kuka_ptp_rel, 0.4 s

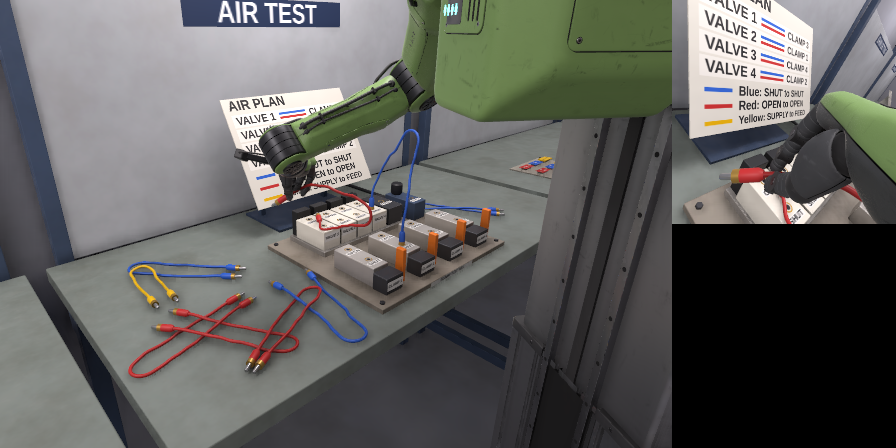R joints -29 55 108 -106 134, 233 -569 1027, 1 -40 -92, -41 -84 36, 0, tips 19 37 125, 21 56 126, 6 32 90, -10 40 107. Torso joints 913. Base. Camera 307 394 1361, -16 -91 -39, -98 17 0

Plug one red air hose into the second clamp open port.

PTP_REL {A1 0.03, A2 -0.01, A3 -0.08, A4 0.06, A5 -0.03}
